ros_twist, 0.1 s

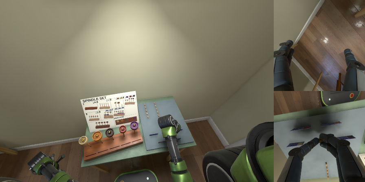R 357 -292 903, 0 0 -100, 5 100 0, 0, tips 0 -9 146, 12 9 147, -12 8 146. L 322 558 741, 30 29 -91, -71 -57 -42, 126, tips 0 75 145, 12 -74 147, -12 -74 147. Base. Head -9 49. Camera 109 -11 1716, 65 -10 -75, -15 -99 0

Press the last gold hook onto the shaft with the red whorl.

right_twist: {linear: {x: -0.002, y: 0.125, z: 0.069}, angular: {x: 0.02, y: -0.04, z: 0.57}}
right_gripper: {position: 0.000}
right_thumb: {thumb_x: 0.000, thumb_y: 0.000, thumb_z: 0.000}
right_index: {index_x: 0.000, index_y: 0.000, index_z: 0.000}
right_middle: {middle_x: 0.000, middle_y: 0.000, middle_z: 0.000}
left_twist: {linear: {x: 0.000, y: 0.000, z: 0.000}, angular: {x: 0.00, y: 0.00, z: 0.00}}
left_gripper: {position: 0.126}
left_thumb: {thumb_x: 0.000, thumb_y: 0.000, thumb_z: 0.000}
left_index: {index_x: 0.000, index_y: 0.000, index_z: 0.000}
left_middle: {middle_x: 0.000, middle_y: 0.000, middle_z: 0.000}
cmd_vel: {linear: {x: 0.000, y: 0.000}, angular: {z: 0.00}}
head: {pan: 0.00, tilt: 0.00}
